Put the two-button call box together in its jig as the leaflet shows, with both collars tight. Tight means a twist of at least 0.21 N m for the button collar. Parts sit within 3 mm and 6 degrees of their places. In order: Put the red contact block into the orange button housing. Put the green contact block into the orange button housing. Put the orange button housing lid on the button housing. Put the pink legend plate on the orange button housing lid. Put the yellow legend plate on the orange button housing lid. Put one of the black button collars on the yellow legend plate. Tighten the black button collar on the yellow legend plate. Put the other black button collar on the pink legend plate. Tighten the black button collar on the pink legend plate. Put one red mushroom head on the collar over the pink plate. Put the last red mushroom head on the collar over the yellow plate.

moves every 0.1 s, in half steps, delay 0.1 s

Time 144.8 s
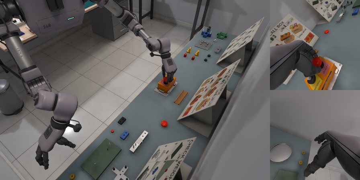C547 R422670323506599490425498434096t515488623i526605624m505606625r484606622l460602603e381653398 L545704465499600499460501592031t516476624i523430625m505430625r488457555l472460550e482643548

L500512500
L500512500
L498512500
L498514500
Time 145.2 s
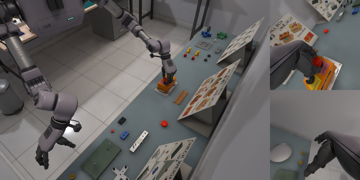C547 R422670323506599490425498434096t515488623i526605624m505606625r484606622l460602603e381653398 L545706465499600499460501592031t516476624i523430625m505431625r488457555l472460550e481645547

L498516502
L498516502t502469490m500513496
L498518502
L498518502
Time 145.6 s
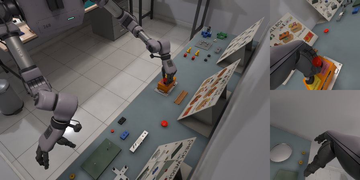C547 R422670324506599490425498434096t515488623i526605624m505606625r484606622l460602603e381653398 L545706465500600498460501592031t516477624i522431625m505431624r488457555l472460550e481645546

L498500502i499515496m500513495
hold
hold
hold
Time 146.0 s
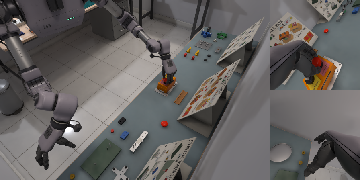C547 R422670323506599490425498434096t515488623i526605624m505606625r484606622l460602603e381653398 L545706465499600499460501592031t515477624i522431625m505431625r488457555l472460550e481645546

hold
hold
L498500502
L498498502
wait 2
Lt501484496i499508498m500508498
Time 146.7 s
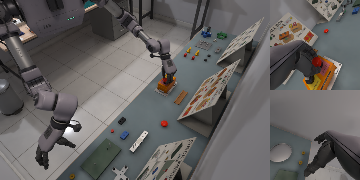C547 R422670323506599490425498434096t515488623i526605624m505606625r484606622l460602603e381653398 L544706465499600498460501592033t515478624i523430625m505430625r488457555l472460550e481645547

Lt500499500i500501500m500501500
Lt500501500i500499500m500499500
hold
Lt500500499i500499500m500499500
L500496500t500501500
L500486500t500505500i500496500m500496500r500500501
L498474498t500508500i501491500m500491500r500502505l500501504
L498462490t500506500i501492500m500491500r500501505l500501505
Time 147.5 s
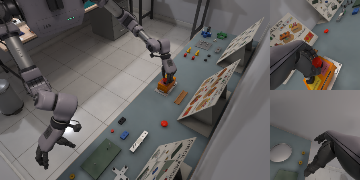C547 R421670323506599490425498434096t515488623i526605624m505606625r484606622l460602603e381653398 L544705465499600499460501592038t515480624i523427625m505427625r488457556l472460550e482644547

L492458474496502497500t500500501i500499500m500498500r500501505l500501505
L485468443489502490500t500501500i500499500m500499500r500501505l500501504
L477486415482500485500t500501500r500501505l500501504
L468502394477498480500r500501504l500501503
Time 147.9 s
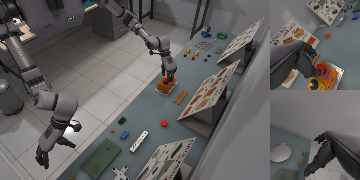C547 R422670324506599490425498434096t515488623i526605624m505606625r484606622l460602603e381653398 L543697459502600495461505592049t515485625i523421625m505421625r489459562l473461556e482644546

L467512386473500476500l500501502
L467522388473500476500
L469530388473500476500
L467538388472500473500
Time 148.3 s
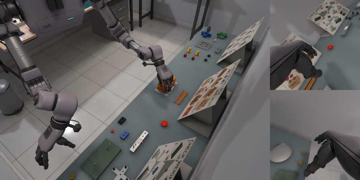C547 R421670323506599490425498434096t515488623i526605624m505606625r484606622l460602603e381653398 L537699436517596478463527589052t515486624i523420625m505420625r489460566l473462559e465661527

L468544392472500473500
L472548405473498476500
L478550420475498478500
L484540445482500485500
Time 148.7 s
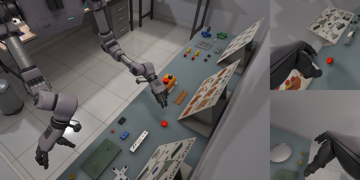C547 R421670323506599490425498434096t515488623i526605624m505606625r484606622l460602603e381653398 L531707413534585460470550581052t515486624i523420625m505420625r489460566l473462559e450666506

L492528470491500491500
L498514488497500495500
hold
hold
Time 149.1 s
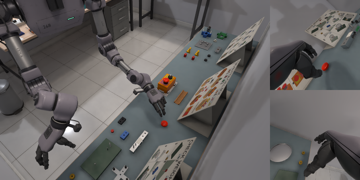C547 R421670323506599490425498434096t515488623i526605624m505606625r484606622l460602603e381653398 L529713404541579453474559577052t515486624i523420625m505420625r489460566l473462559e449666499

hold
L505496495503500505500
L510492485509500509500
L518496473523500522500
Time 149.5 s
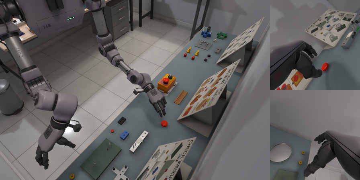C547 R421670324506599490425498434096t515488623i526605624m505606625r484606622l460602603e381653398 L530712403539580455473557577052t515486624i523420625m505420625r489460566l473462559e449666499

L526504466537500532500
L530512464548500540500
L527518470552500543500
L520526477545498537500
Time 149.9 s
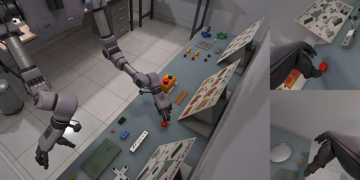C547 R421670323506599490425498434096t515488623i526605624m505606625r484606622l460602603e381653398 L534715397517596479463526589052t515486624i524420625m505420625r489460566l473462559e458663486

L513530482532498527500
L505538491520500515500
L503538496t500498500i500502500m500502500
L500534500502500502500t500495500i500505500m500505500
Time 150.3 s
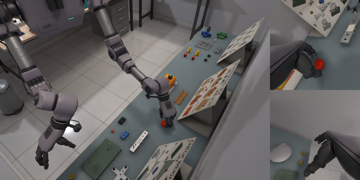C547 R422670323506599490425498434096t515488623i526605624m505606625r484606622l460602603e381653398 L536722395500600500460500592052t515486624i523420625m505420625r489460566l473462559e469654470

L498526500t500495500
L500514500t500495500i500505500m500505500
Lt500496500i500505500m500505500
Lt500496500i500505500m500505500
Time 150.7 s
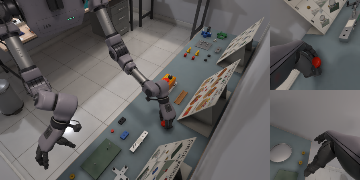C547 R421670323506599490425498434096t515488623i526605624m505606625r484606622l460602603e381653398 L536726395499600500460500592041t515481624i523426625m505425625r489460566l473462559e471653468

Lt500496500i500505500m500505500
Lt500496500i499505500m500505500
Lt500500499i500501500m500501500
Lt501488498i500505499m500505498r500500499l500500499
Lt502476494i499510497m500510496r500500497l500500497
